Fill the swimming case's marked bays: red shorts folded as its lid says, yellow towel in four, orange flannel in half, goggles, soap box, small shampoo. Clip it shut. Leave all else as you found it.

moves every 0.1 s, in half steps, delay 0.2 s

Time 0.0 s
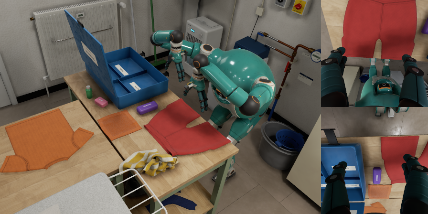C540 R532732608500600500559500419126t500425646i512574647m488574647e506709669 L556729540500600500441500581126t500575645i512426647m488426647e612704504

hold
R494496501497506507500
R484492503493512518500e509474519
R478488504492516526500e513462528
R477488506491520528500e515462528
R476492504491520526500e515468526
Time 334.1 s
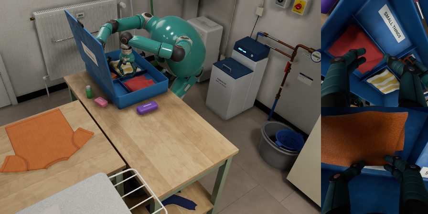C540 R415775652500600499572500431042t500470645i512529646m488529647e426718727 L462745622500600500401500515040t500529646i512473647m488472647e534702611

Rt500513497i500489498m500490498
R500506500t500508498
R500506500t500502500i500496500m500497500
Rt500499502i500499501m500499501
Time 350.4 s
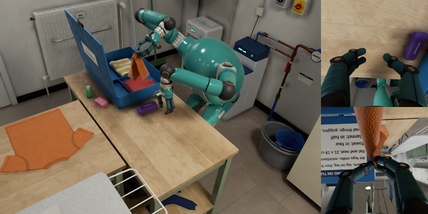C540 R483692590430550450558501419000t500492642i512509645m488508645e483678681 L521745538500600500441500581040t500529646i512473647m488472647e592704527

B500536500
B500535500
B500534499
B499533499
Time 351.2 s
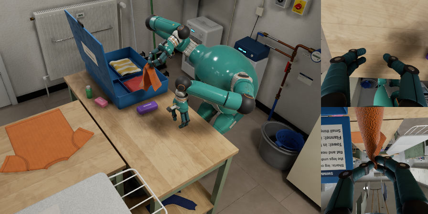C540 R499692567430550450558501419000t500492642i512509645m488508645e500678657 L538745514500600500441500581040t500529646i512473647m488472647e609704503

B500523500
B499521500
B499520500
B500518500
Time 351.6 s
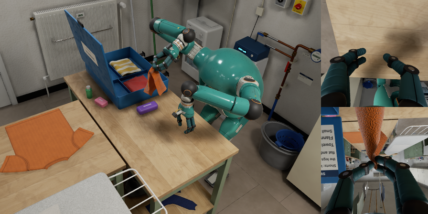C540 R505692558430550450558501419000t500492642i512509645m488508645e506678649 L543745506500600500441500581040t500529646i512473647m488472647e615704495

B500516500
B500513500
B500511500
B500508500
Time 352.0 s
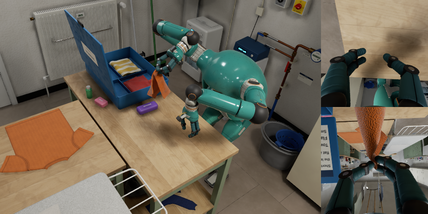C540 R509692553430550450558501419000t500492642i512509645m488508645e510678643 L547745500500600500441500581040t500529646i512473647m488472647e619704489

B500506500
B500504500
hold
hold
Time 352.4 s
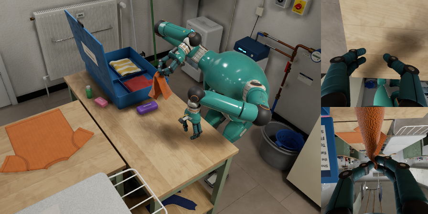C540 R510692550430550450558501419000t500492642i512509645m488508645e512678641 L549745498500600500441500581040t500529646i512473647m488472647e621704486

hold
hold
hold
hold
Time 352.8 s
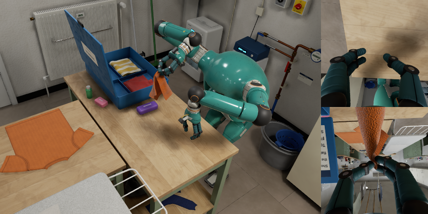C540 R510692550430550450558501419000t500492642i512509645m488508645e512678641 L549745498500600500441500581040t500529646i512473647m488472647e621704486

hold
hold
hold
hold
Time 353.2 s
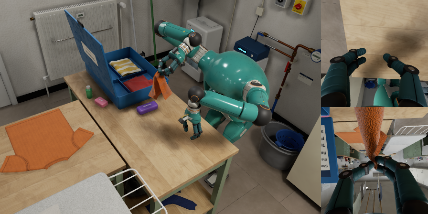C540 R511692550430550450558501419000t500492642i512509645m488508645e512678641 L549745498500600500441500581040t500529646i512473647m488472647e621704486

hold
hold
hold
hold
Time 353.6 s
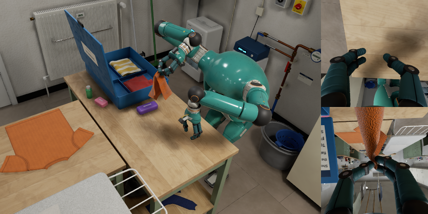C540 R511692550430550450558501419000t500492643i512509645m488508645e512678641 L549745498500600500441500581040t500529646i512473647m488472647e621704486

hold
hold
hold
hold
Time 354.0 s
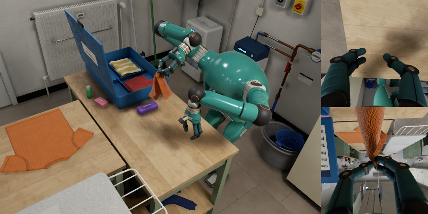C540 R511692550430550450558501419000t500492643i512509645m488508645e512678641 L549745498500600500441500581040t500529646i512473647m488472647e621704486

R512514520503500495500
R524526542506500491500
R530532553508500488500
R530532552508500488500
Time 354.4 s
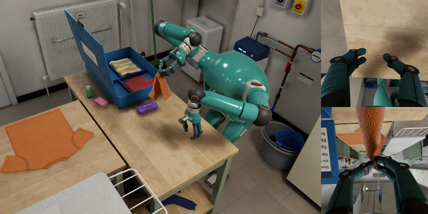C540 R514696556432555451559501419000t500492643i512509645m488508645e511679643 L549745498500600500441500581040t500529646i512473647m488472647e621704486

R530534552508500488500
R532534551508500488500
R532532553508500486500e497498529
R532530551508500486500e499498529
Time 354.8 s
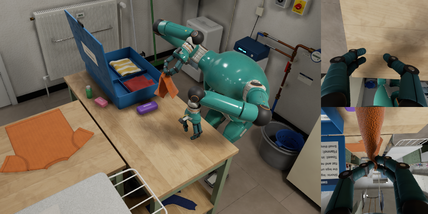C540 R521704567437563454559500419000t500492642i512509645m488508645e509680649 L549745498500600500441500581040t500529646i512473647m488472647e621704486

R532530551508500488500e499500527
R529530546510500488500
R521526535508500488500
R512526522508500490500
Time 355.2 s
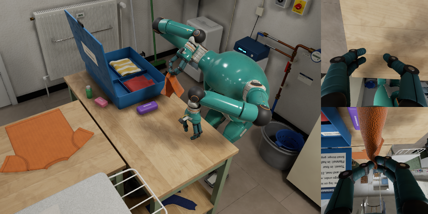C540 R527710578443570458559500419000t500492642i512509645m488508645e509680654 L549745498500600500441500581040t500529646i512473647m488472647e621704486

R507526517508500490500
R507526515506500491500
R509526517506500491500
R510528512506500491500
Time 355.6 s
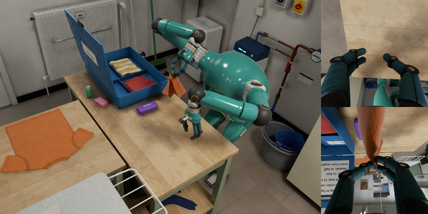C540 R529715581447576461559500419000t500492642i512509645m488508645e507682656 L549745498500600500441500581040t500529646i512473647m488472647e621704486

R503528495506500491500
R496528476506500491500
R492528467507500493500
R492530465505500493500
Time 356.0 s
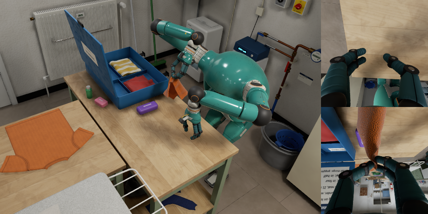C540 R530721581453581465559500419000t500492642i512509645m488508645e506684654 L549745498500600500441500581040t500529646i512473647m488472647e621704486

R492528467505500493500
R492530469505500493500
R492530467505500493500e499510472
R493530463505500493500
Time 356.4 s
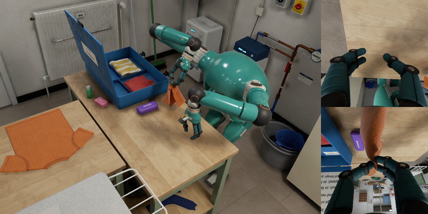C540 R528728574457584468559500419000t500492642i512509645m488508645e504687648 L549745498500600500441500581040t500529646i512473647m488472647e621704486

R495528462504500491500
R494530467504500491500
R494528469505500493500
R495526470505500493500
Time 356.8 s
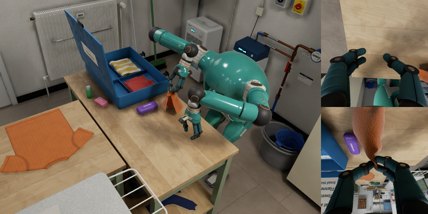C540 R527734566462588472559499419000t500492642i512509645m488508645e504690642 L549745498500600500441500581040t500529646i512473647m488472647e621704486

R495526472505500493500
R495528472505500493500
R495526470505500493500
R493524471505500493500
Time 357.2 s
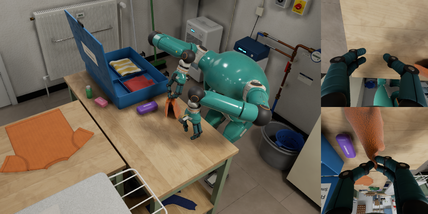C540 R526740560467591475559500419000t500492642i512509645m488508645e503694636 L549745498500600500441500581040t500529646i512473647m488472647e621704486

R493526471505500493500
R495528470505500493500
R493528471505500493500
R493528471505500493500
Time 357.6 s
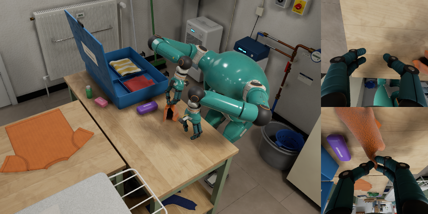C540 R525746554472594479559500419000t500492642i512509645m488508645e504698630 L549745498500600500441500581040t500529646i512473647m488472647e621704486

R493526471505500493500
R495524474505500493500
R497514484503500495500
hold
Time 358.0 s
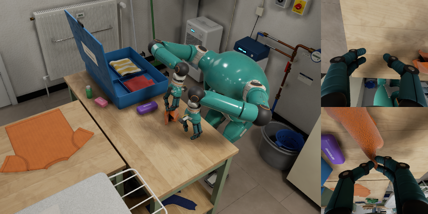C540 R523752547478596483559500419000t500492642i512509645m488508645e504702625 L549745498500600500441500581040t500529646i512473647m488472647e621704486

hold
hold
hold
hold
